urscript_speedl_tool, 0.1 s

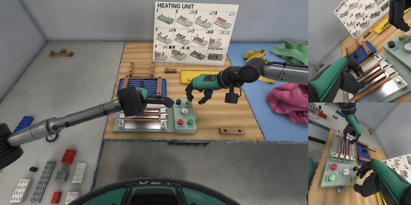R 168 456 330, 0 100 0, -86 0 52, 22, tips 15 28 125, 23 66 125, 7 65 125, -10 40 66, -22 39 59. L -49 486 310, -3 100 0, -2 0 -100, 17, tips 15 -31 124, 24 -63 125, 7 -63 126, -10 -40 66, -22 -39 60. Base. Head 0 52. Camera 1363, 0 82 57, 100 0 0

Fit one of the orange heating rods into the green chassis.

speedl(in_tool([0.000, 0.000, 0.000, 0.00, 0.00, 0.00]), a=5) # right
rq_move(197) # right
set_thumb([0.000, 0.000, 0.000]) # right
set_index([0.000, 0.000, 0.000]) # right
set_middle([0.000, 0.000, 0.000]) # right
set_ring([0.000, 0.000, 0.000]) # right
set_little([0.000, 0.000, 0.000]) # right
speedl(in_tool([0.005, 0.004, 0.060, 0.02, 0.27, 0.01]), a=5) # left
rq_move(205) # left
set_thumb([0.000, 0.000, 0.000]) # left
set_index([0.000, 0.000, 0.000]) # left
set_middle([0.000, 0.000, 0.000]) # left
set_ring([0.000, 0.000, 0.000]) # left
set_little([0.000, 0.000, 0.000]) # left
set_base([0.000, 0.000, 0.00])
set_head([0.00, 0.00])
